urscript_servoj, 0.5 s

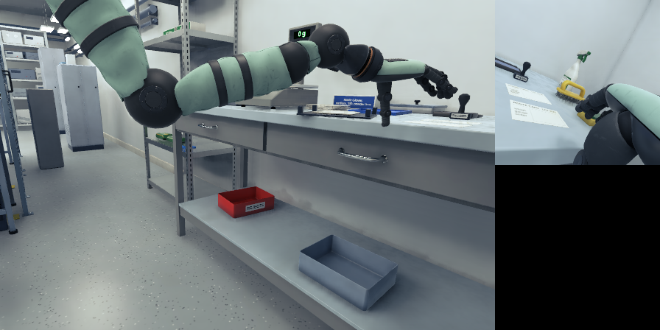R joints 26 26 89 6 -44 7, 643 -318 696, 53 -19 -82, 64 -54 54, 96, tips 15 -12 123, 26 105 124, 5 106 125, -16 106 122, -40 102 103. Torso joints 226. Base. Camera -15 -557 715, 63 74 -25, 77 -64 2
servoj([0.4510, 0.4459, 1.5521, 0.1128, -0.7642, 0.1263])
rq_move(0)
set_thumb([0.015, -0.012, 0.123])
set_index([0.026, 0.105, 0.124])
set_middle([0.005, 0.106, 0.125])
set_ring([-0.016, 0.106, 0.122])
set_little([-0.040, 0.102, 0.103])
set_torso([0.226])
set_base([0.000, 0.000, 0.0000])

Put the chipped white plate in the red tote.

servoj([0.4812, 0.4980, 1.5637, -0.3845, -0.6978, 0.3178])
